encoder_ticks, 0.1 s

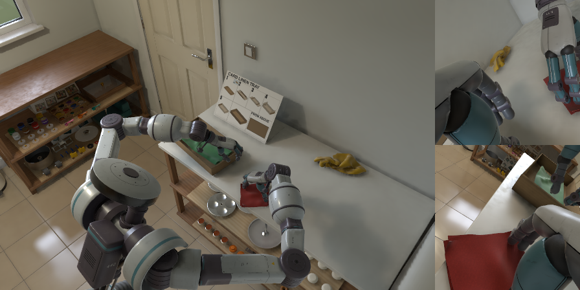R joints 108 44 -75 96 104 -67 -46, 736 -94 821, 0 0 -100, -3 100 0, 114, tips 22 -9 153, 30 125 154, 6 126 154. L joints 120 55 -86 111 73 -40 18, 776 103 903, 18 -17 -97, -69 68 -25, 28, tips 21 -34 153, 30 -82 155, 6 -82 155. Torso joints 308. Base. Camera -128 -816 2293, 47 53 -71, 71 -70 -6
3276,2552,1198,3137,3234,1281,1520,114,22,-9,153,30,125,154,6,126,154,3408,2672,1065,3315,2875,1587,2253,28,21,-34,153,30,-82,155,6,-82,155,308,0,0,2048

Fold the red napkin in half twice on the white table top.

3277,2550,1195,3136,3231,1277,1521,114,22,-10,153,31,125,154,6,124,154,3410,2691,1067,3400,2756,1534,2426,28,21,-34,153,30,-82,155,6,-83,154,308,0,0,2048
